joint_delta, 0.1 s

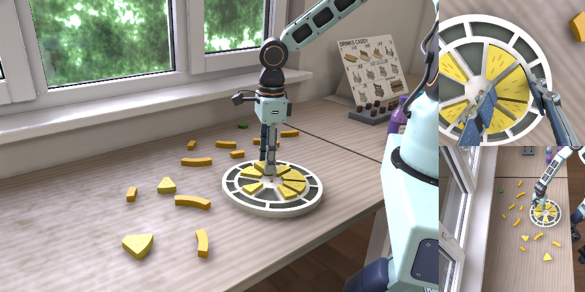R joints -91 -61 -122 116 -73 51 -13, 344 -297 52, 0 0 -100, 42 -91 0, 53. Torso joints 353. Base. Camera 192 501 466, 31 -85 -42, -94 -34 0

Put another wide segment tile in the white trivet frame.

R500497499499499498499494 B500500500
